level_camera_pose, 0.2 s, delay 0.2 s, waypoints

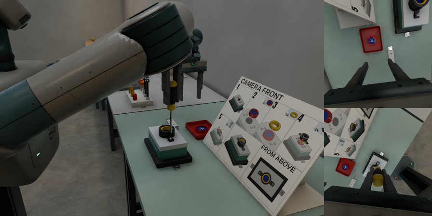R 29 281 772, 0 100 0, -80 0 -60, 29. L 124 374 1062, 0 100 0, -96 0 -30, 75. Base. Camera 511, 0 37 93, 100 1 0
R507570443500600500420500440029 L531594515500600500404500470075 B500500500

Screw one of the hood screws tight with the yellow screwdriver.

R508570443500600500517500401020 L531594515500600500405500470075
